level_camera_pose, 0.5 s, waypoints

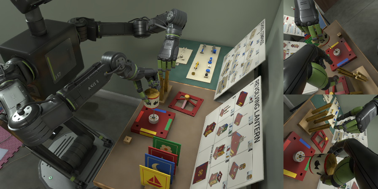R 24 570 663, 41 88 -24, 50 0 87, 52, tips 16 11 124, 24 78 125, 6 77 125, -10 42 56, -22 42 51. L 81 573 822, 0 100 -1, 38 1 93, 20, tips 15 -22 124, 15 -71 126, 6 -43 74, -10 -40 66, -21 -39 59. Base. Camera 1540, -2 65 76, 100 2 0
R506643416541588476550500587052t500500500i500500500m500500500r500500500l500500500 L520643455500600499538501593020t500500500i500500500m500500500r500500500l500500500 B500500500

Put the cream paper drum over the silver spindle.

R509644421541588476550500587037t500510500i500496500m500495499l501499500
